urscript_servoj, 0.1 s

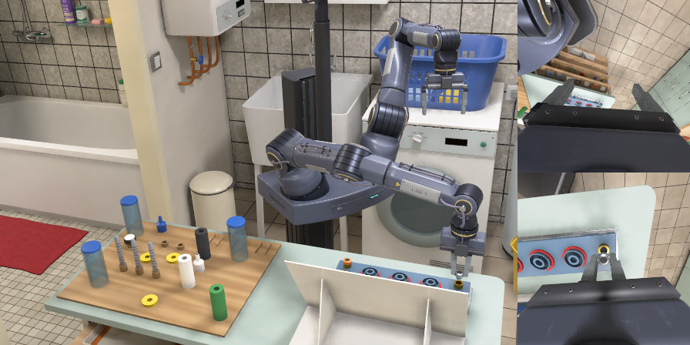R joints -10 79 31 36 -50 81 82, 648 -6 88, 0 0 -100, 76 65 0, 22. L joints -32 -31 -16 116 -24 89 -19, 248 281 353, 16 -11 -98, 56 83 0, 110. Torso joints 588. Base. Camera 1595 -1024 1125, -80 37 -47, 46 89 -8
servoj([-0.1687, 1.3706, 0.5378, 0.6235, -0.8736, 1.4126, 1.4350]) # right
rq_move(204) # right
servoj([-0.5547, -0.5410, -0.2746, 2.0271, -0.4137, 1.5466, -0.3261]) # left
rq_move(0) # left
set_torso([0.588])
set_base([0.000, 0.000, 0.0000])

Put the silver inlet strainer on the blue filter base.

servoj([-0.1675, 1.3727, 0.5363, 0.6274, -0.8738, 1.4075, 1.4375]) # right
rq_move(222) # right
set_base([0.000, 0.000, 0.0002])
